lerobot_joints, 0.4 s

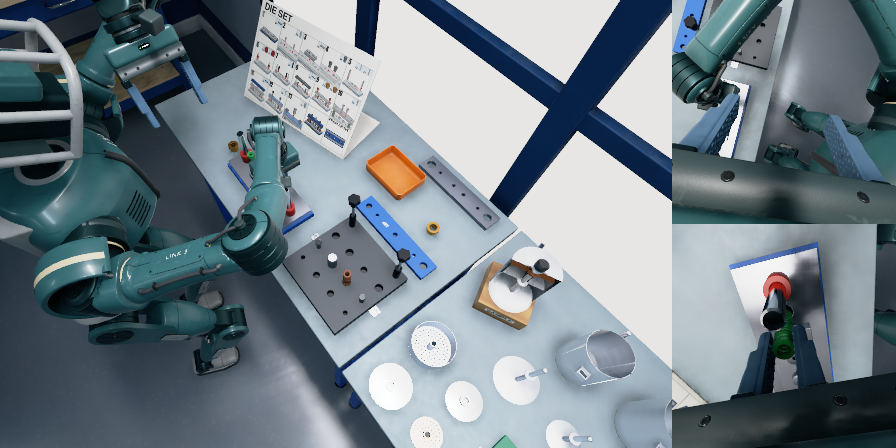R joints 111 17 -109 97 -71 75 150, 432 -23 963, 0 0 -100, -97 -25 0, 19. L joints 125 22 -60 100 123 -91 -157, 285 -28 1296, 15 -50 -85, -96 -28 0, 82. Torso joints 363. Base. Camera 349 -600 1808, 18 44 -88, 93 -38 1
{"right_j1.pos": 110.7, "right_j2.pos": 16.6, "right_j3.pos": -109.0, "right_j4.pos": 96.7, "right_j5.pos": -71.1, "right_j6.pos": 75.5, "right_j7.pos": 149.9, "right_grip.pos": 17, "left_j1.pos": 124.7, "left_j2.pos": 22.1, "left_j3.pos": -60.1, "left_j4.pos": 100.3, "left_j5.pos": 122.6, "left_j6.pos": -90.6, "left_j7.pos": -157.1, "left_grip.pos": 74, "t1.pos": 363.2, "forward.pos": 0.0, "left.pos": 0.0, "turn_left.pos": 0.0}

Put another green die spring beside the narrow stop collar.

{"right_j1.pos": 110.0, "right_j2.pos": 16.5, "right_j3.pos": -109.6, "right_j4.pos": 97.0, "right_j5.pos": -72.0, "right_j6.pos": 74.6, "right_j7.pos": 150.4, "right_grip.pos": 0, "left_j1.pos": 124.7, "left_j2.pos": 22.1, "left_j3.pos": -60.1, "left_j4.pos": 100.3, "left_j5.pos": 122.6, "left_j6.pos": -90.6, "left_j7.pos": -157.0, "left_grip.pos": 74, "t1.pos": 363.3, "forward.pos": 0.0, "left.pos": 0.0, "turn_left.pos": 0.0}
